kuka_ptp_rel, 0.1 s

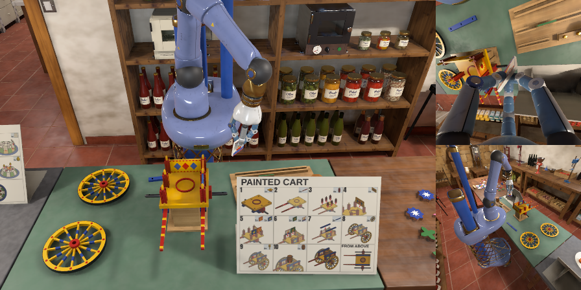R joints -6 18 31 108 -18 66 -6, 402 175 292, -4 -18 -98, 63 76 -17, 1, tips 0 -13 146, 5 4 146, -6 4 146. Torso joints 595. Base. Camera 1283 94 937, -80 1 -60, 2 100 -2

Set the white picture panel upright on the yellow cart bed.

PTP_REL {A1 2.37, A2 -0.36, A3 -0.53, A4 -0.37, A5 -0.69, A6 0.88, A7 -6.34}
GRIP(3.9)
